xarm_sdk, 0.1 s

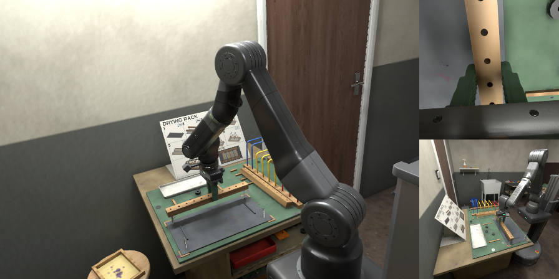R 524 121 80, 0 -1 -100, 100 0 0, 28. Base. Camera -362 469 690, 86 -35 -37, -41 -91 -10
arm.set_servo_cartesian([524.3, 120.5, 80.5, -179.8, 0.3, 90.0])
arm.set_gripper_position(214)
base.move(0.0, 0.0, 0.0)

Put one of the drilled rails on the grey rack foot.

arm.set_servo_cartesian([524.8, 120.0, 76.7, -180.1, -0.6, 89.5])
arm.set_gripper_position(0)
base.move(0.1, 0.0, 0.0)
